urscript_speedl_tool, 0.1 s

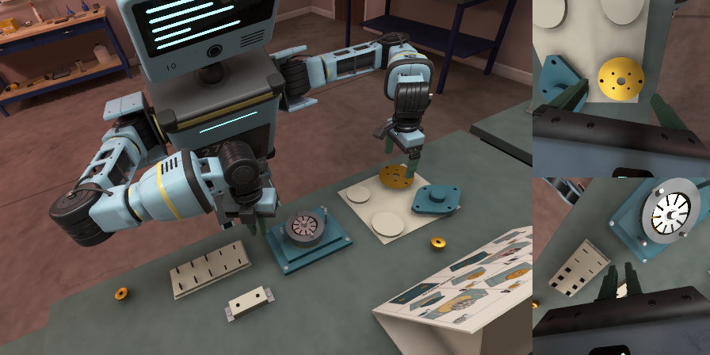R -110 554 429, 0 100 0, 99 0 -13, 15. L 297 598 661, 0 100 0, -17 0 99, 110. Base. Camera 676, -11 67 74, 99 16 0

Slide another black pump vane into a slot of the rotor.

speedl(in_tool([-0.064, -0.163, 0.037, -0.06, -0.01, -0.65]), a=5) # right
rq_move(220) # right
speedl(in_tool([0.000, 0.000, 0.000, 0.00, 0.00, 0.00]), a=5) # left
rq_move(0) # left
set_base([0.000, 0.000, 0.00])
